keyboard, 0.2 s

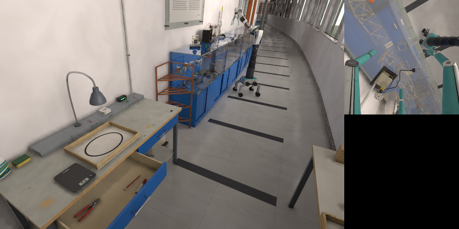R 1383 318 4694, -1 100 0, 5 0 -100, 166, tips 0 -89 200, 77 45 200, -77 45 200. Base. Camera 1778, 1 49 87, 100 -1 0

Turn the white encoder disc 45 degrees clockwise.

> a12 f2 s2 e2 j1 x19 thumb 0 7 0 index -6 -3 0 middle 6 -3 0
